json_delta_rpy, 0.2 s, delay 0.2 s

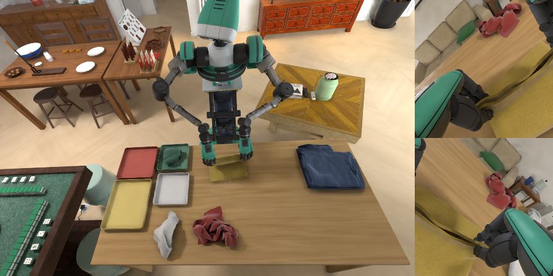R 600 -81 85, 7 1 -100, 98 17 7, 0, tips 17 31 125, 25 45 124, 3 48 126, -13 47 122, -28 49 110. L 572 94 81, 8 0 -100, -100 0 -8, 2, tips 15 -31 124, 22 -47 124, 3 -48 125, -13 -47 122, -28 -49 109. Base. Camera 1206 -13 1108, -61 -8 -79, -1 100 -9

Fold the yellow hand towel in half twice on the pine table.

{"right": {"position": {"x": 7.8, "y": 0.5, "z": -9.3}, "rotation": {"roll": -0.7, "pitch": 2.0, "yaw": 0.0}}, "left": {"position": {"x": 7.3, "y": 1.0, "z": -8.3}, "rotation": {"roll": -0.2, "pitch": 2.3, "yaw": 0.2}, "grip": 0.00}}
